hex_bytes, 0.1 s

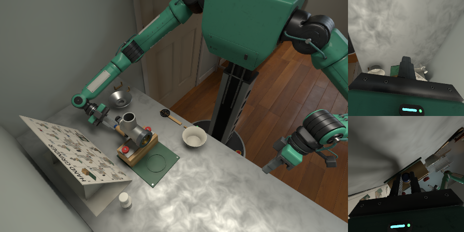R -289 822 604, 81 45 -38, 57 -42 70, 19. L 312 600 273, -42 89 -17, -56 -40 -73, 0. Base. Camera 864, 1 77 63, 100 -2 0

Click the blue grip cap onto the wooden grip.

8008037F9800800800FFF8047FF7FF800800800FFF800800800
